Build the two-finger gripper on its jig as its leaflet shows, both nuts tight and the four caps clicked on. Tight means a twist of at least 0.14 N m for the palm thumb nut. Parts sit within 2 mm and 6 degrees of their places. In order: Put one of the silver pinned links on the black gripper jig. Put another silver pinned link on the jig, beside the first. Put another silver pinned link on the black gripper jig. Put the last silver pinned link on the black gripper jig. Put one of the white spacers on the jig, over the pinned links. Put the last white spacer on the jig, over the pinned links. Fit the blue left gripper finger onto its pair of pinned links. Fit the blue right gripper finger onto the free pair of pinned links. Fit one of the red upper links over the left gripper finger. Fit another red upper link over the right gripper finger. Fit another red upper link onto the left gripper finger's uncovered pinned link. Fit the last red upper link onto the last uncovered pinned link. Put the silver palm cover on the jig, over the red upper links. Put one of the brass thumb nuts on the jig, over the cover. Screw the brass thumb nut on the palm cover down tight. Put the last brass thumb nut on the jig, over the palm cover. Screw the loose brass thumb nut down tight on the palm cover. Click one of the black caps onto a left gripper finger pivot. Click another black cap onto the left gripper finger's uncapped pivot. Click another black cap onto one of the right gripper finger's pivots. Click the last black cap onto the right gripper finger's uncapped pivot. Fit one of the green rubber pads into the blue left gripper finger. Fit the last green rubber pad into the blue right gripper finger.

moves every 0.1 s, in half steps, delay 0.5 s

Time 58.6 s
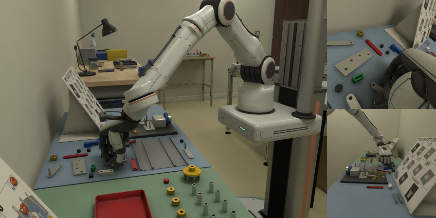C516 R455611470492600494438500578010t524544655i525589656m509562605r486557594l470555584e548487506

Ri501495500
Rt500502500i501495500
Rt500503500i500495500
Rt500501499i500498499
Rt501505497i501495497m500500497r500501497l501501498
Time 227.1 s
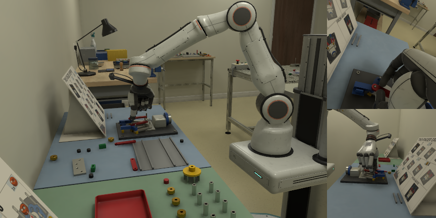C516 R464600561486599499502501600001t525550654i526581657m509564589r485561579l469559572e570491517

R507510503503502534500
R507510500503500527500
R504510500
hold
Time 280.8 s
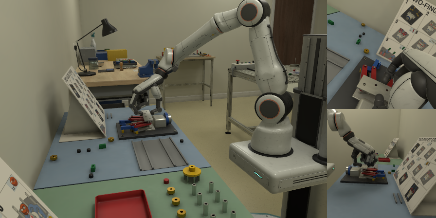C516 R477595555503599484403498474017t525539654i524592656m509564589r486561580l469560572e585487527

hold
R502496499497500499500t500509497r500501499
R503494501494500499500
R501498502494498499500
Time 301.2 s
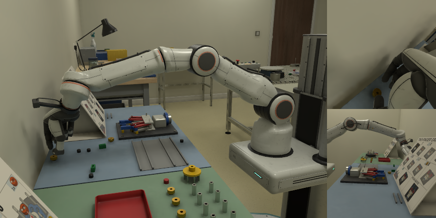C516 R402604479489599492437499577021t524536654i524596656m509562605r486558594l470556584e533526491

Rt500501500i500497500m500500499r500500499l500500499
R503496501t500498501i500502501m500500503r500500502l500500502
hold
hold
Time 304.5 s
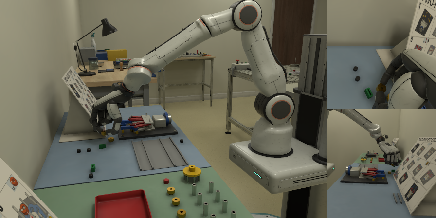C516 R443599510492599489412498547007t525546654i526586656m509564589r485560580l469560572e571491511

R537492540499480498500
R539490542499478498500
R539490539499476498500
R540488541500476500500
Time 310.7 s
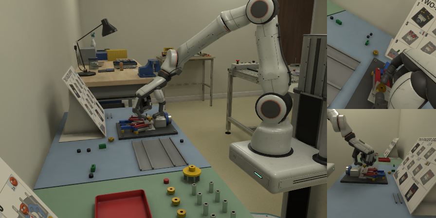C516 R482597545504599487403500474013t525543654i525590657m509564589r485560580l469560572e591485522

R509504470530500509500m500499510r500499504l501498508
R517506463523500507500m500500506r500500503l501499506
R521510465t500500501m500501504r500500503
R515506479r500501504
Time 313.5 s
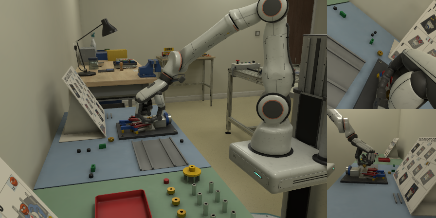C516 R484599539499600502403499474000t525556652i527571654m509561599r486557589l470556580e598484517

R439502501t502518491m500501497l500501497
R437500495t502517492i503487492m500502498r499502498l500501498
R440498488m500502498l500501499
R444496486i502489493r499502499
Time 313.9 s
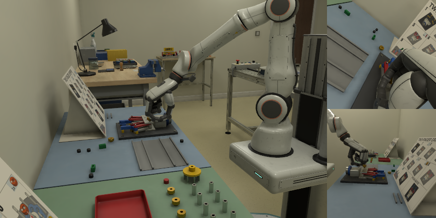C516 R491599542499600501404499473000t525555654i527570654m510561593r486558583l470557575e603484515

R464496485t500515493i502491494
R492494488t500518491i503486491m500500501r500501500
R533494503t500516493i502490494
R567496516t501516492i502489493
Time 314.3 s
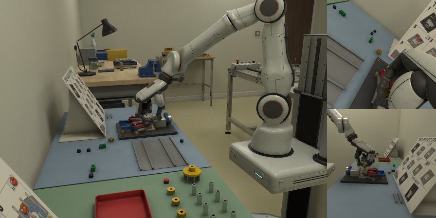C516 R480599540500600502404501473000t526556654i527569654m510563590r486559580l469559573e596484518

R584498520t501514493i502490494l501500501
R579498521t502515492i503488492
R548500519t502516492
R509502518
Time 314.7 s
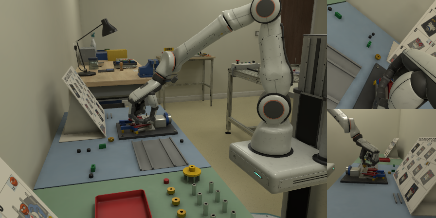C516 R477599538500600503403500474000t525556654i527570655m510564590r486560580l469559573e595484518

R474502512t502517491i503486491
R452500502m500500499l500500499
R436502500i503488492
R438502497i502487492r500501499
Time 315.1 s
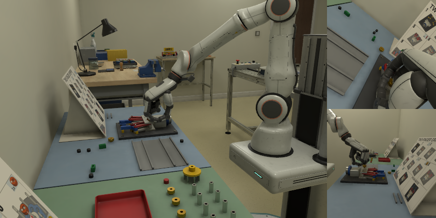C516 R492598542498600502403498474000t525556654i527571655m510564590r486561580l469559573e605484514

R441500490
R444498486t500512494i501492495
R464498485i501493495m499500502r500499501l501500501
R494496487t500518491i503485491
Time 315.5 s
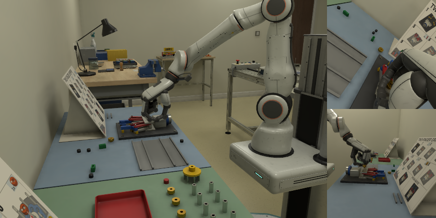C516 R485599542499600502404500473000t525556654i527571655m510564590r486561580l469559573e598484517

R533496500t500516492i503489493
R568498514m500500499r499500499
R584498520t501513493i502490494m501500500r499500500
R578500522t502515492i503488492
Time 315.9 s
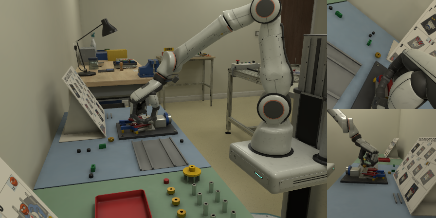C516 R475599538500600502403501474000t527556654i527570655m510563589r486561580l469559572e592485519

R544502521t502516492
R508502521t502516491i503487491r500501499
R474500512t502517491i503486491m499500499
R451498505l500500499
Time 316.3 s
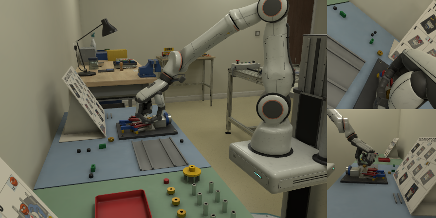C516 R487599540498600502403499474000t525557654i527571656m509563590r485560581l469559573e602484515

R435498501r500500499
R437500498t502518491m500501499
R440496491
R442494487t499512494i501493495
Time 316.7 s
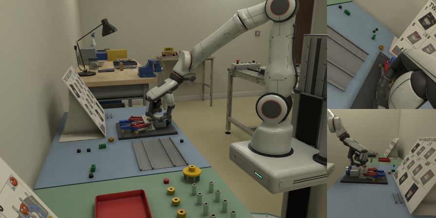C516 R491599542499600501404499473000t525556654i527570655m510563591r485561581l469559573e603484515

R461494484m500499502r500500501l501500501
R493494485t498513494i502492495
R536500496t500517491i503487492
R570502510t501517491m500500499r500500499
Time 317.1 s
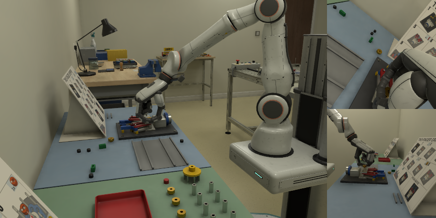C516 R479599540500600502404501474000t528557654i528570655m509564589r486561580l468559572e594485518

R583498518l500500499
R578498519m500501498
R550500511r500501499
hold
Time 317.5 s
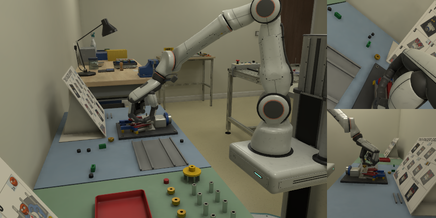C516 R478599538500600502403500474000t526557654i529572656m509563591r486561581l469559573e595484518

hold
hold
R499500510
R493500519
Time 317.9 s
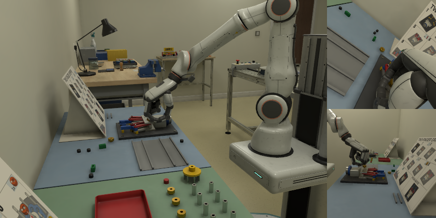C516 R493598541498600502403498474000t526557654i527572656m509564589r486561580l468559572e606484513

R473500513
R453500501
R441498500t501516491i502488492l501500500
R438498497i503487492
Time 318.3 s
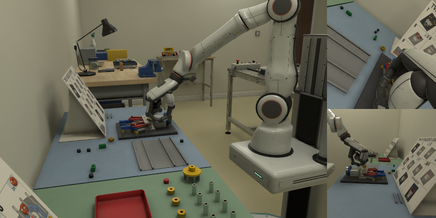C516 R493599542499600502403500474000t526557654i527572656m509564589r486561580l468559572e605484514

R440496488m500500501
R444496483t500518491i501486491
R465496482i503486491m500500501
R493498485m500500499
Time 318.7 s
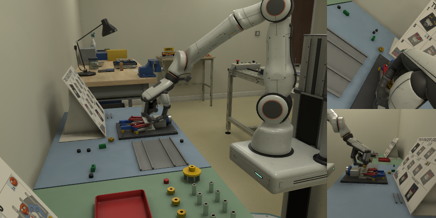C516 R486599542499600502404500473000t525557654i527571655m509564589r486561580l468559572e601484516

R535500499m500500499
R568500514
R582498521t501516492i502487492
R578498522
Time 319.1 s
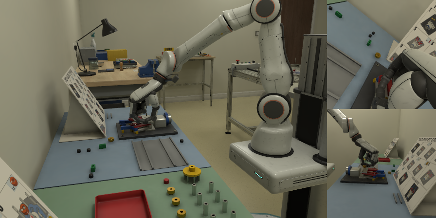C516 R475599538500600502403501474000t527556654i528571655m509564590r486561580l469559572e592485519

R546500520i502487492m500500501
R507500519t501515492i501488492l501500501
R476500511r499500500
R454498498r499499501
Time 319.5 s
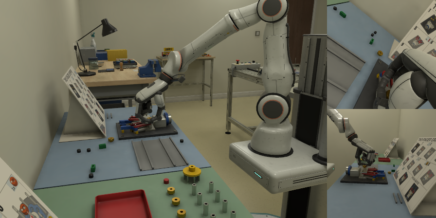C516 R484599539499600502403499474000t525557654i527571656m509564589r486561580l469559572e598484517

R442498494t502516492i502487492
R441500490t502517491i502486491r500500499
R441496485t501516492i502487492
R443494484t499508496i501495497r500500499
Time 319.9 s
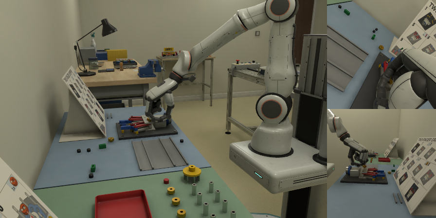C516 R490599543499600501404499474000t525557654i528571656m509564590r486561580l469559573e603484515

R464494485t499510495i501494496m500499502r500499501l501499501
R494496487t499512494i502492495m500499503r500499502l501499502
R535500499t500516491i503488492m500499502
R570498513t502518491i503486491m500500499r500501499l500501500
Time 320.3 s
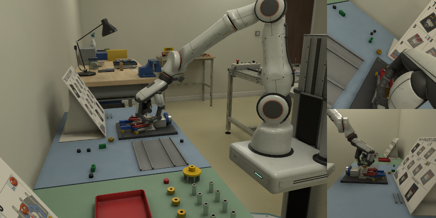C516 R480599540500600502404501474000t527557654i527570655m509564590r485561580l469559573e596484518

R586498519m500501498l500501498
R581502519t502517491m500501498r500501498
R546502520i503486491
R508502521m500500499r500500499
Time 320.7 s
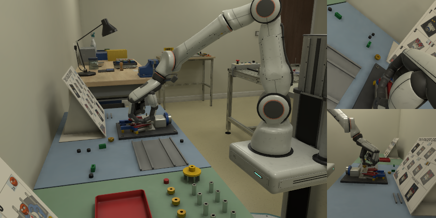C516 R476598537500600502403500474000t526557654i529572656m509563592r486560582l469558574e593485518

R473502510
R452502500
R438498497t501516492i502488493
R435498494t502517491i502488492
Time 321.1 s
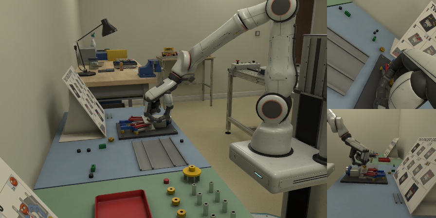C516 R492599541498600502403499474000t525557654i527572656m509564590r486561580l469559573e605484514

R442496487i502487492
R442492483t501511495i501494496
R461494484t500511495m500499502r500500501l501500501
R490496485m500499503r500499502l501499502
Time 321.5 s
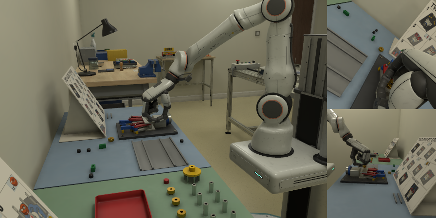C516 R486599542499600502404499473000t525557654i528571655m509564589r486561580l469559572e601484516

R537502498t500513493i500491494
R571502514t502515492i501488492m500500501
R584498520t503517491i502486491m500501499r499501499l500501500
R579500521i503485491m500501498r499501498l500501499
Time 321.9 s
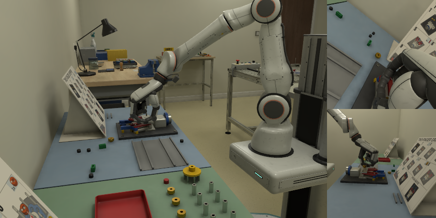C516 R475598538500600502403500474000t526557654i529570655m509564589r486561580l469559572e593485519

R546500520m500501498
R508500521t503516491i502486491l501500499
R474502512t503516492i502487492
R452500500i502486491
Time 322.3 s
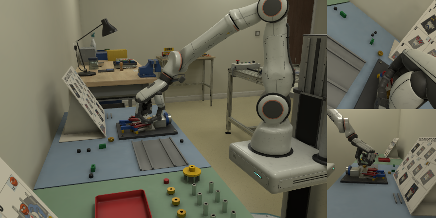C516 R484599539499600502403499474000t524557654i527572656m509563592r486560582l469558574e598484517

R444498493t503514493i501490493
R441498490t503513493m500499501
R441496485t503514493i501489493r500500501l501500501
R441494485r500501500
